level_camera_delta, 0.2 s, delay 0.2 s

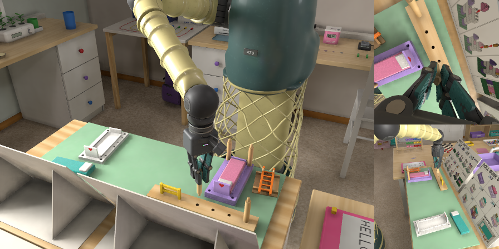R 32 634 765, -1 100 -1, -91 -1 -42, 11. Camera 774, 0 52 85, 100 1 0

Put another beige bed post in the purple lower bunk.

R533496547501500499489
